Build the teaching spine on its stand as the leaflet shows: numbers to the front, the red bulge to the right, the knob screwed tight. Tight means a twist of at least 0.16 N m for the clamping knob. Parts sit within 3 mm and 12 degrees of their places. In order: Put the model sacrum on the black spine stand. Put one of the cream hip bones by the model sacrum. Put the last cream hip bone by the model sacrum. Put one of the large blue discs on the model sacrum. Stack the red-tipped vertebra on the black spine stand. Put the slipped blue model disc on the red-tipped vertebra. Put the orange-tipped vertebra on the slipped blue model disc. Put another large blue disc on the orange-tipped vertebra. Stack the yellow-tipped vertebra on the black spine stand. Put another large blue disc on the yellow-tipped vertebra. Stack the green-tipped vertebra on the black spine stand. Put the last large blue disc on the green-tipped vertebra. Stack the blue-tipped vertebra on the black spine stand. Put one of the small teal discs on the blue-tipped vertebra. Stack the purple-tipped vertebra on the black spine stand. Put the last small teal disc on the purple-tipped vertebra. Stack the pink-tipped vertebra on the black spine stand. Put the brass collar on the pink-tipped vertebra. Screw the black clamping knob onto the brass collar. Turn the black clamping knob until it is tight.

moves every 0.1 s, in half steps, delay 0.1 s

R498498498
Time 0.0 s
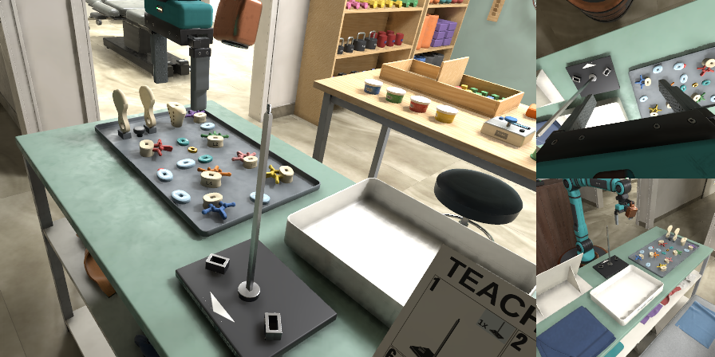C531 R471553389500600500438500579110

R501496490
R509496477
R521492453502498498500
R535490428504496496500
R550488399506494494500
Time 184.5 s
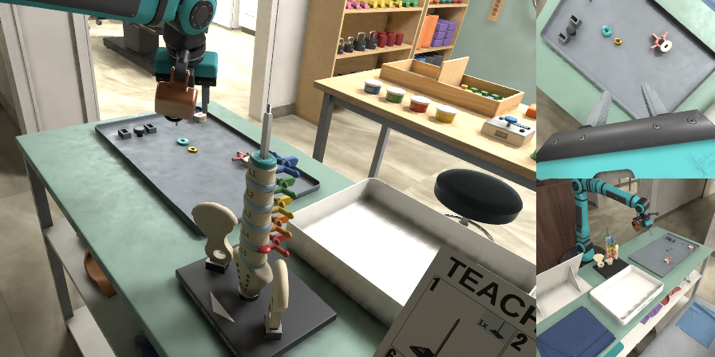C531 R464581447496593537599500510053

R478550658502458500500
R482550657502456502500
R482550655502456502503
R484550655502458502500
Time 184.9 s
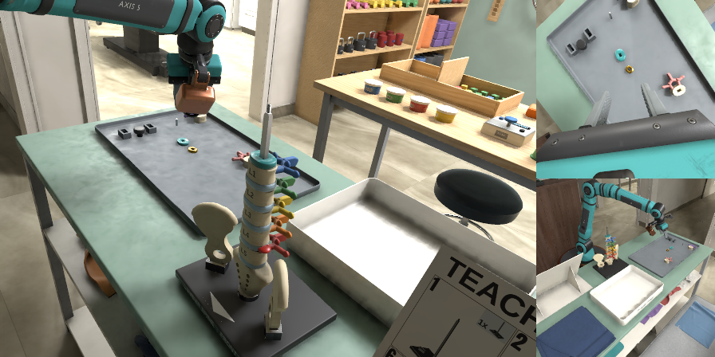C531 R461590474487593535594500535053

R484550653502458500500
R486552653502458502500
R488554651504458502500
R488558647504460502500
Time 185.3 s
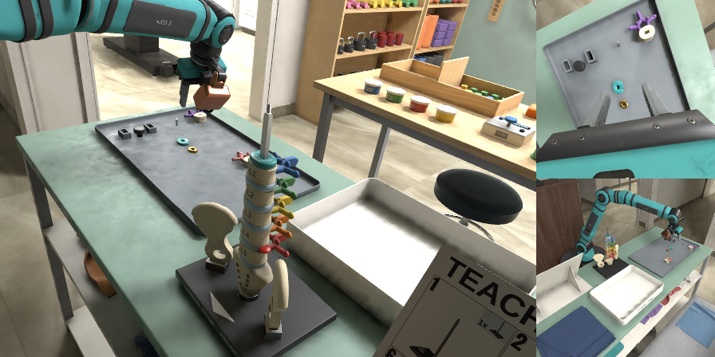C531 R458599500478593530582501557056

R489560639504462500500
R490560621502466500500
R492556597502472502500
R496544562502482502500
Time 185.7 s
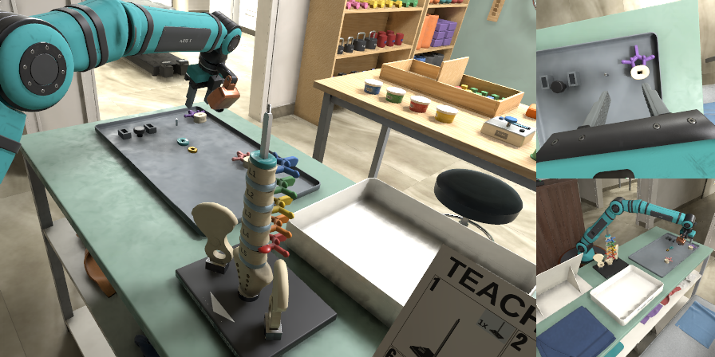C531 R456610525471593525566500575056

R496528536502490502500
R497512514
R498504504
hold
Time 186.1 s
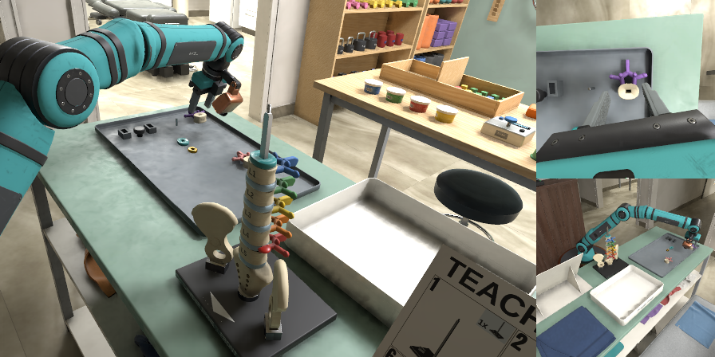C531 R456616534468592523560501580056

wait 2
R500496498
hold
R502494498
hold
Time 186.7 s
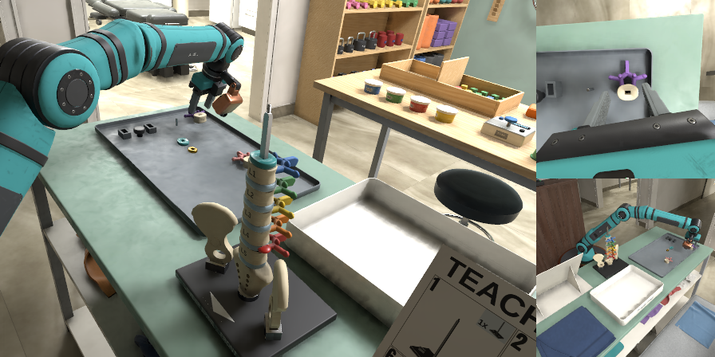C531 R456617534468592523560500580056

R502494496
hold
hold
R502504498
R502512500
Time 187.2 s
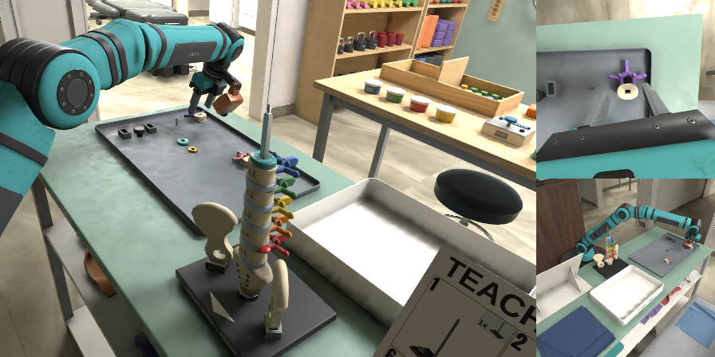C531 R456617534468592523560500580056

R502526500
R502534498500498500500
R502532496
R500522496
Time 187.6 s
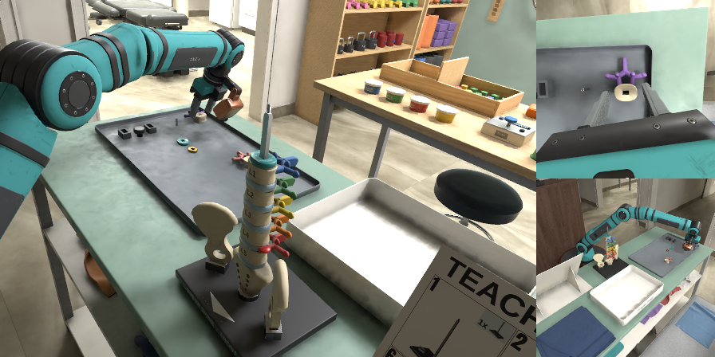C531 R456621534468592523559500581056

R500508498
hold
hold
R500496498500500500460
R500496498500500500460
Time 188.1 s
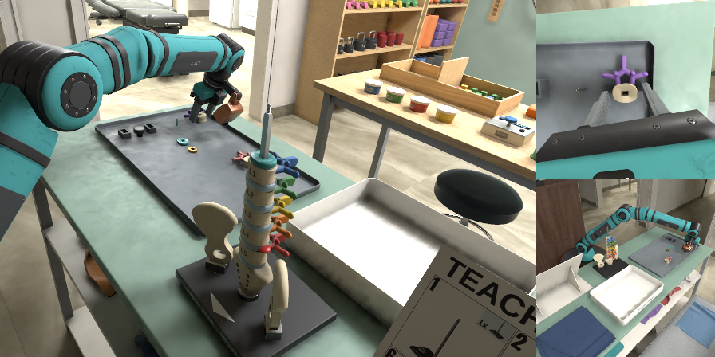C531 R456624534468592523559500581056

R500496498500500500460
R500496498500500500460
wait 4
R500488496
R501476492500502500500
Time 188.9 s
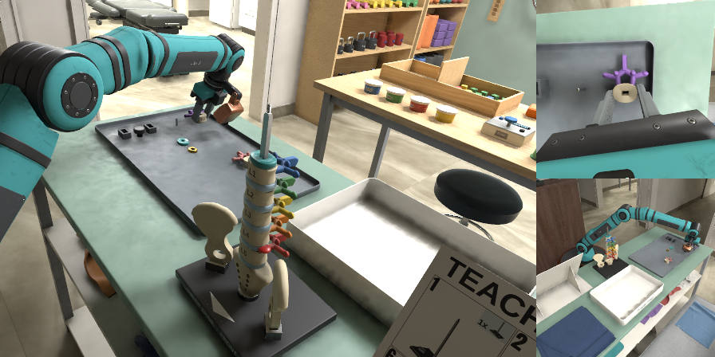C531 R456624534468592522559501581039

R505456478502506500500
R509436459502512500500
R517418429500520500500
R526406404500528500500
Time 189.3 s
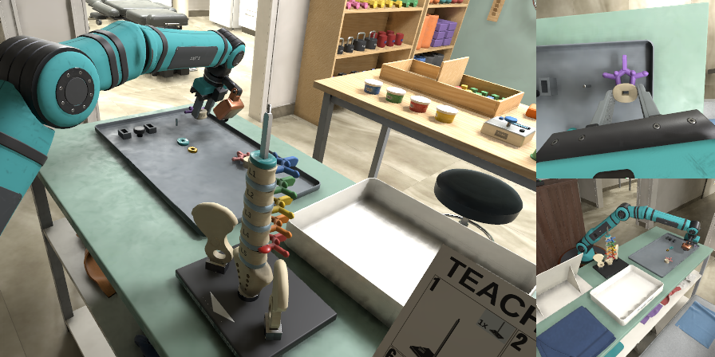C531 R457619532469592524561500579039

R532406382500534498500
R536410369500536498500
R537416363498538498500
R539420361498540500500
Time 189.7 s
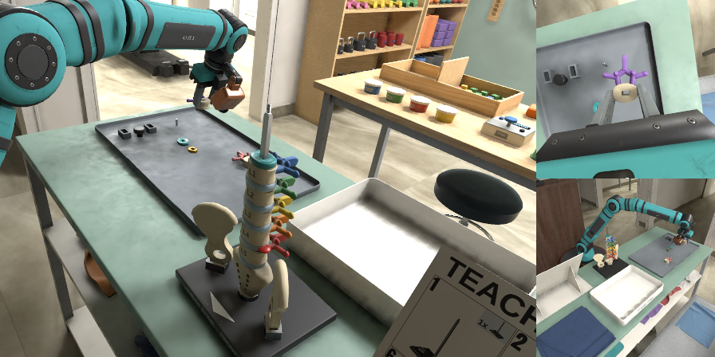C531 R462603514474592529575500566039

R539422359498542500500
R539422357500542500500
R539422357500542500500
R539424357500542500500
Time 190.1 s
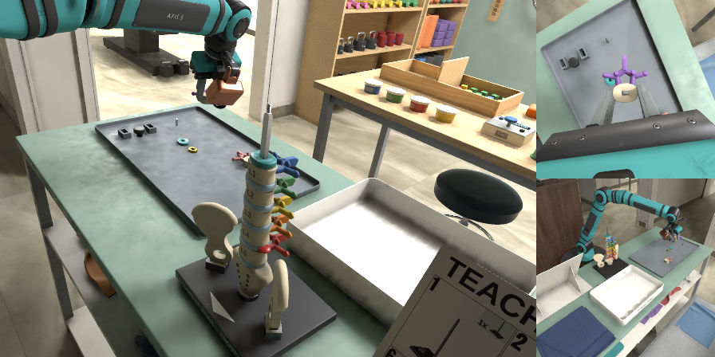C531 R469590490482592534589500546039

R539424357498542500500
R539424357498540498500
R541424357498542498500
R541424357498542498500
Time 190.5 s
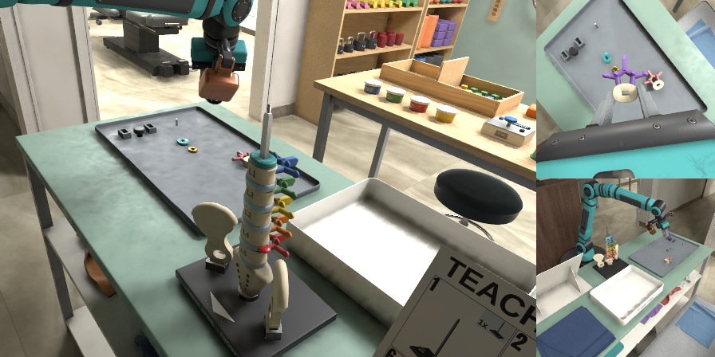C531 R475578466491592538597501523039

R541422357500542500500
R541422355500542500500
R539424355500542500500
R539424355498542500500
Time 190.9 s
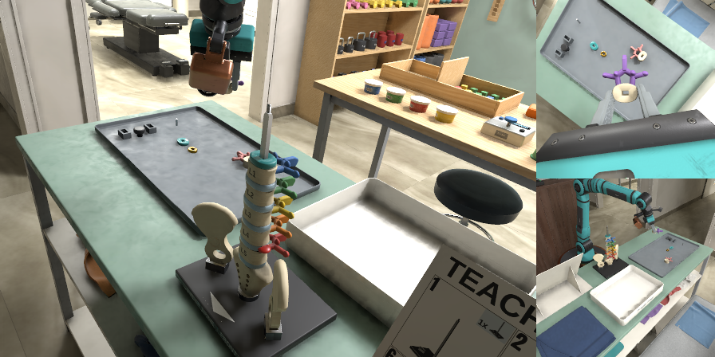C531 R482565441500592539600501498039

R539426355498542500500
R541426355498542500500
R541426353498542498500
R539428353500540498500
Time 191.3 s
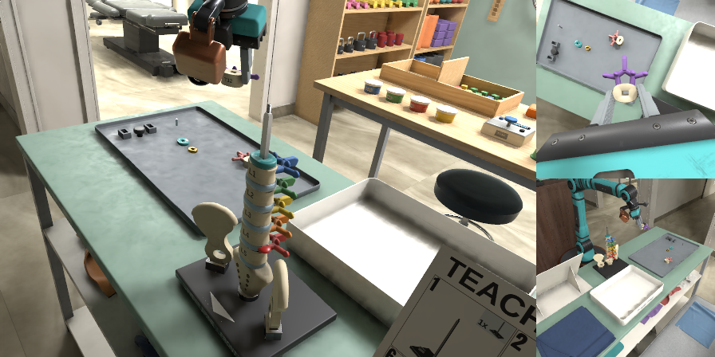C531 R489553417510592538596501473039

R538432351500540498500
R538438349500538500500
R540446349498538500500
R539458353498534500500
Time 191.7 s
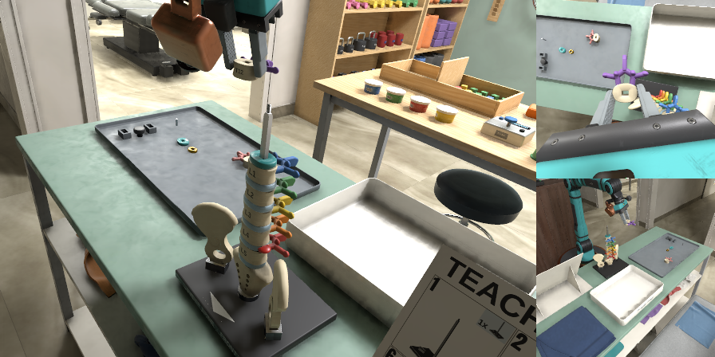C531 R496541391519592535587501451039

R535474367498528498500
R529486386498520498500
R521496418498514500500
R513502449
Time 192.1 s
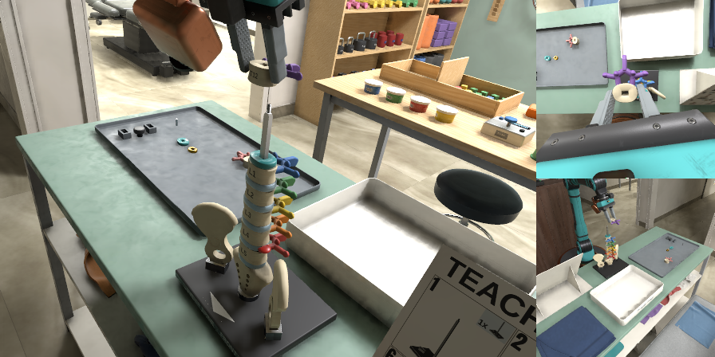C531 R502536368524592531577501437039

R506502476
R501500490
hold
hold
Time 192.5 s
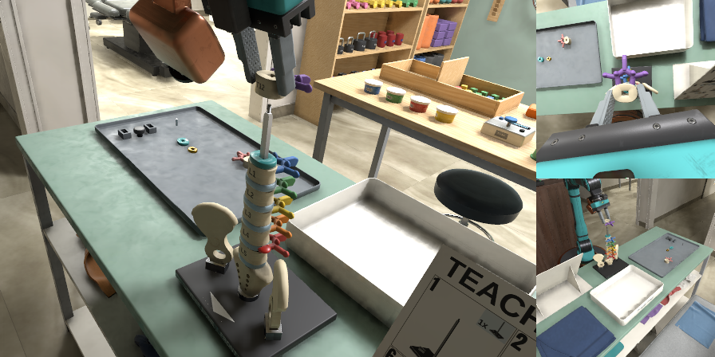C531 R504537361525592529575501434039

hold
hold
hold
R498498500
R496500500
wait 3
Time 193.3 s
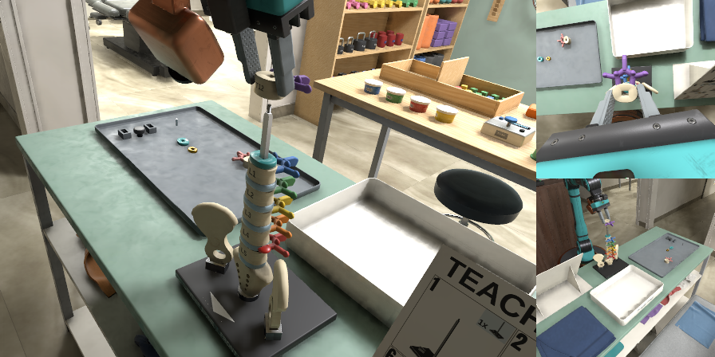C531 R503537362525592529575501434039

R498498500
R500502500
R500508500
R500516500
R498526500
R498534500
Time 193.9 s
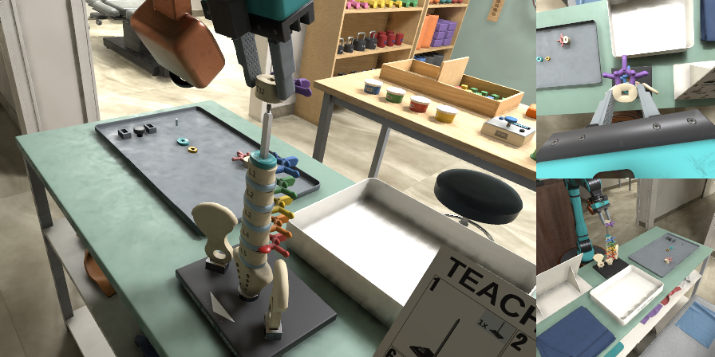C531 R504538362525592529575501434039

R498548500
R498558500
R498570498
R498574500
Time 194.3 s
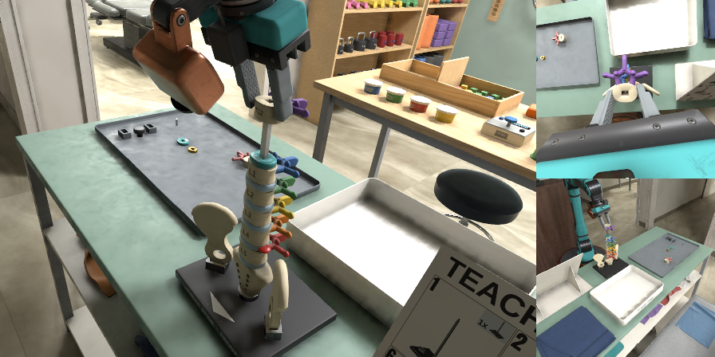C531 R504546362525592529575500434039

R496558500
R496538500
R496516500
hold
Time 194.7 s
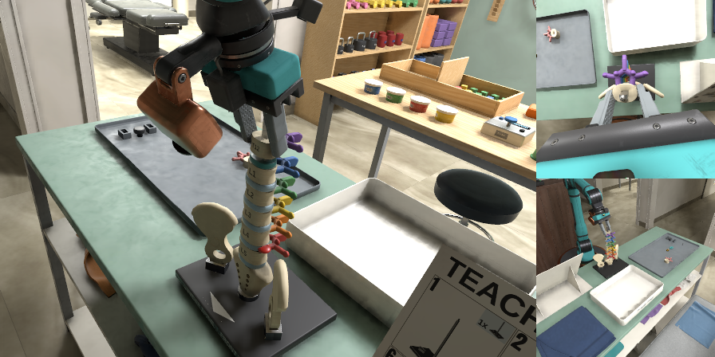C531 R504557362525592529575500434039

hold
hold
R498498500500498500516
hold
hold
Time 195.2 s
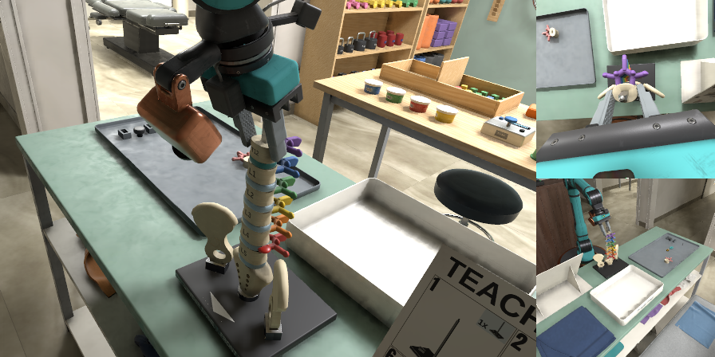C531 R504558362525592529575500434043

R498496500
R496494498
R494488494
R487478487
R480464477
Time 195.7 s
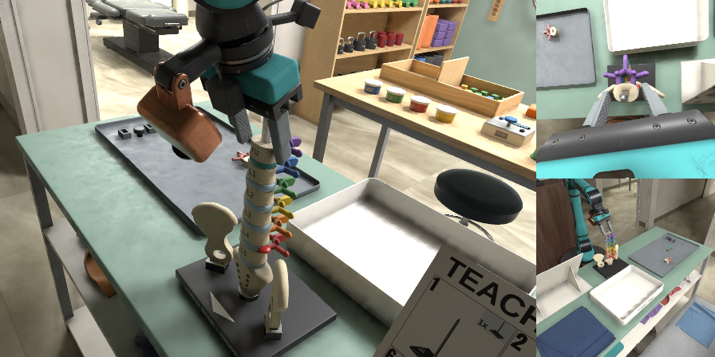C531 R504557362525592529576500435055

R464456476500498500500
R447454485500494498500
R429470513500486500500
R417492548500478500500
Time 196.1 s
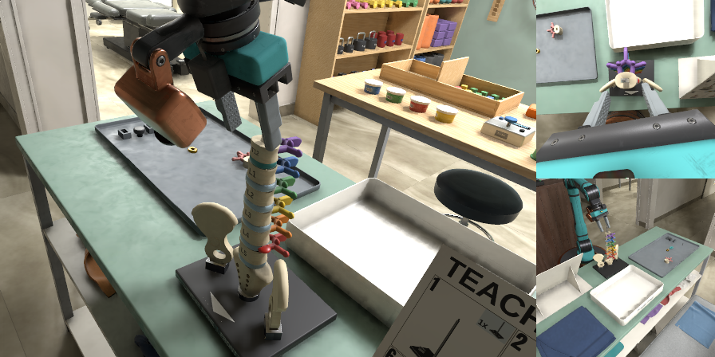C531 R499551358525592530576500436055

R415516584500472500497
R419538612500468500500
R426550629500466502500
R435558637500464502500
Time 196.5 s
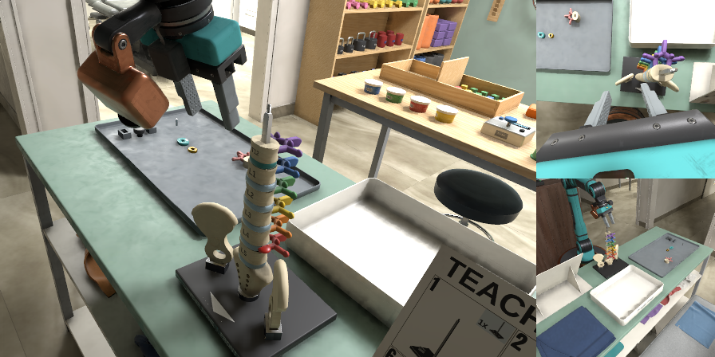C531 R485552370521592532585500447052

R441560640500464502500
R445564642502462500500
R449564642502462500500
R453564643502462502500
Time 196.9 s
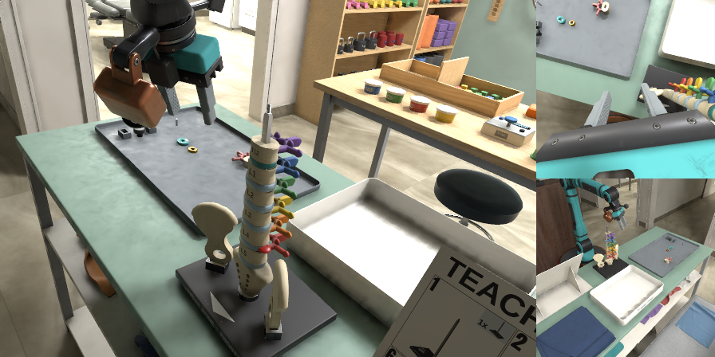C531 R475563394513593535594500466052

R455564643502464502497
R457564645502462502500
R459564645502462500500
R461566645502462500500
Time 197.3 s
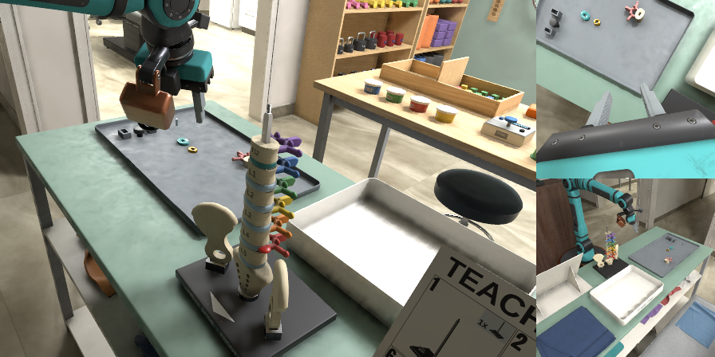C531 R467574418505593538599500487049

R463568645502462500500
R465568643502462502500
R467568642502462502500
R469568642502462502500
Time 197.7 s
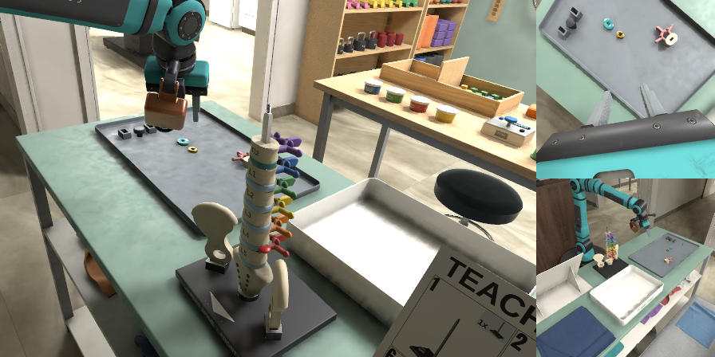C531 R461585443496593538600500510049

R469570642502462500497
R471572640502462500500
R473574638502464500500
R475578632502466500500
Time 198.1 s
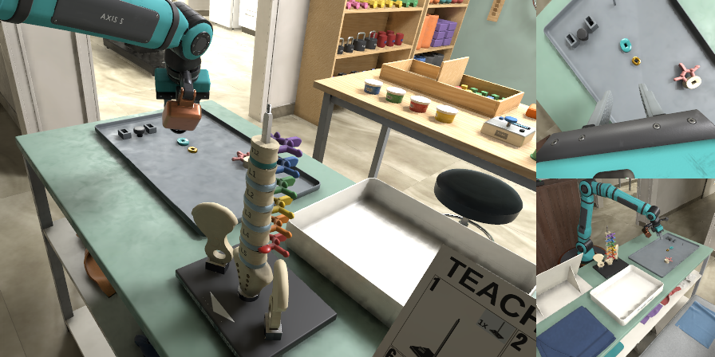C531 R455598467488593536595500532046

R476578620502468502500
R482574597502474502500
R489562571502480502500
R493544543502488500500
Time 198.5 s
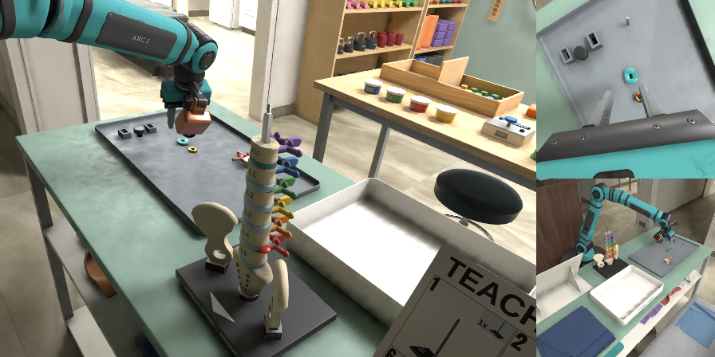C531 R451611488481592533587501549046

R495526520
hold
hold
R500498500
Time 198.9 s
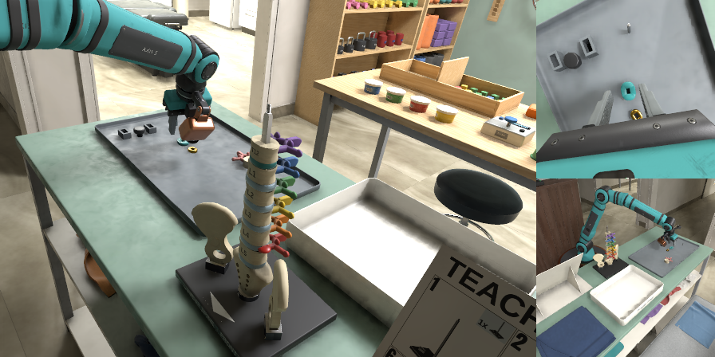C531 R450617494479592532584500554046

hold
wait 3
R502496496
hold
hold
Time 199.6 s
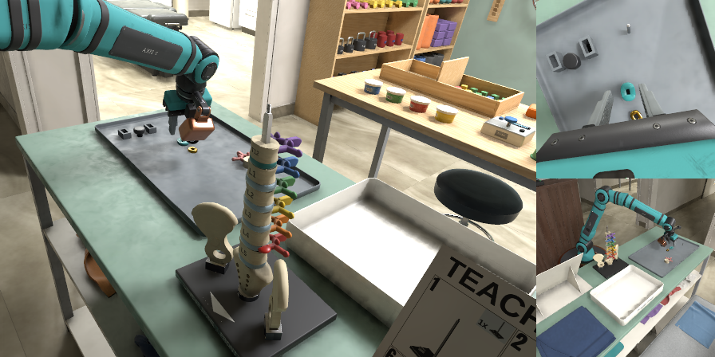C531 R450618495479592532584500554046

hold
hold
R502504498
R502514498
R504528496
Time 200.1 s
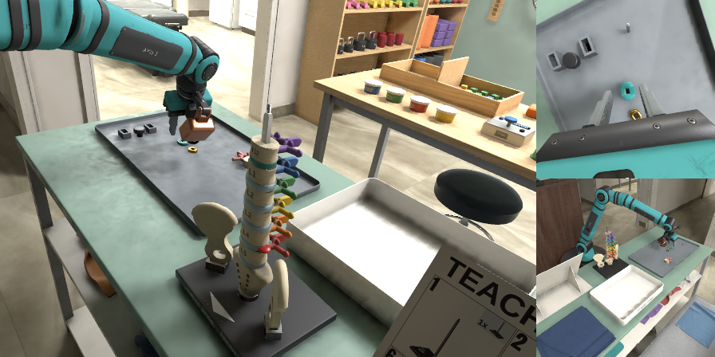C531 R451618494479592532584500554046

R502534496
R502530496
R500520498
R500510498
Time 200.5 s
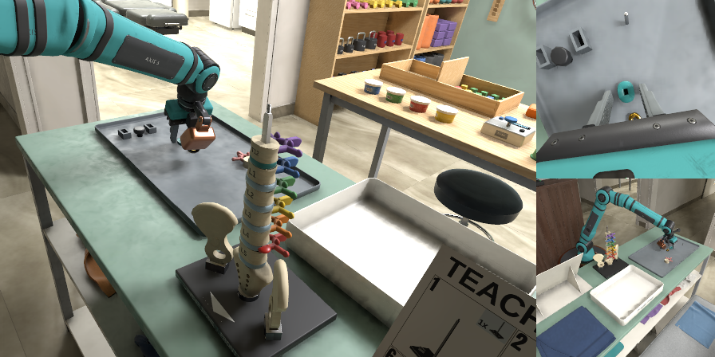C531 R451624494479592532584500554046

R500502498
hold
R500496498500500500460
R500496498500500500460
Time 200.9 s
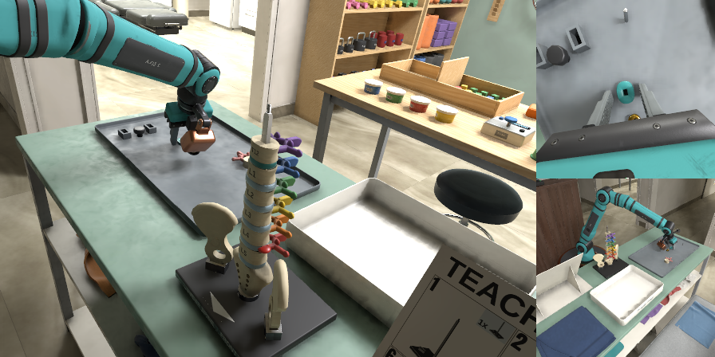C531 R451625494479592532584500554046

R500496498500500500462
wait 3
R500488496
R502476494
R507454482500498500500
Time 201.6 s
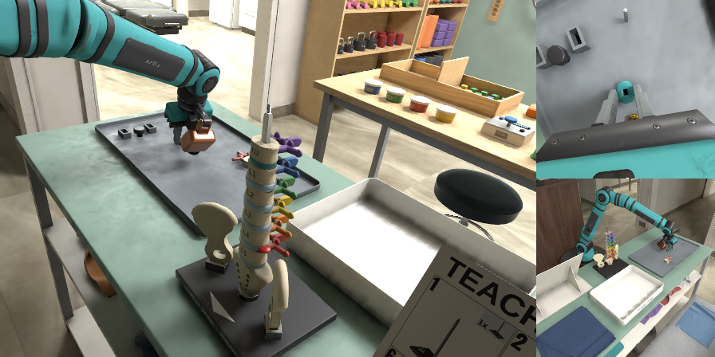C531 R451625494479592532584500554029

R514432465500496500500
R524412440500494500500
R535398420500494500500
R542394399500492498500
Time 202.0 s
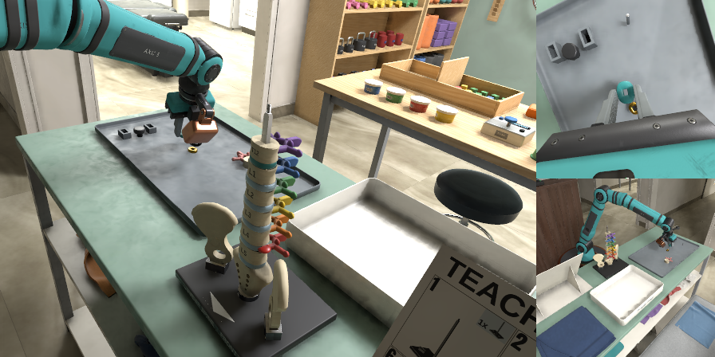C531 R453615489478592532583500555029

R547396387498492498500
R548400381498490498500
R550404376498492500500
R550406374498492500500
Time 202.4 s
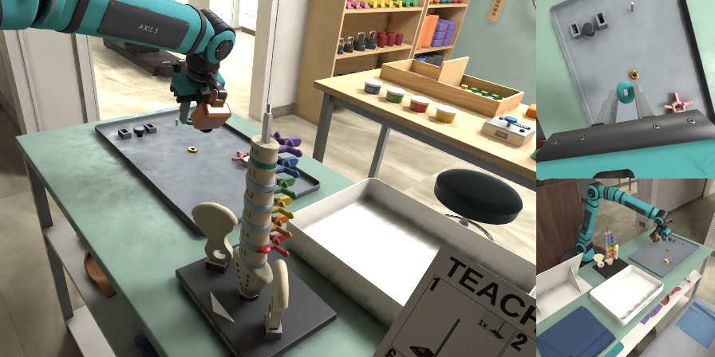C531 R461598472478592531581500559029

R550406372498492500500
R552406372
R552408372498494498500
R552408372498494498500
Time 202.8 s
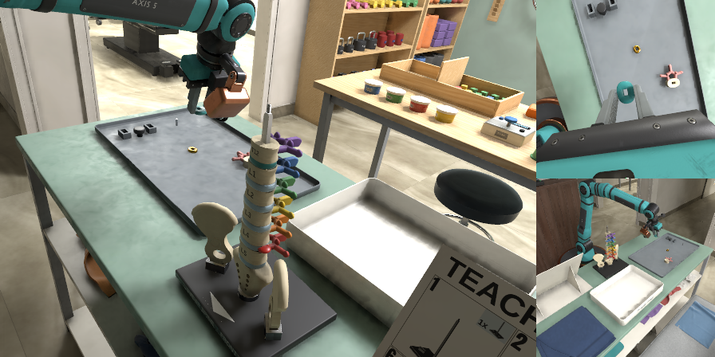C531 R469582450476593529578500563029

R550410372
R550410372498496500500
R548410371
R550412370
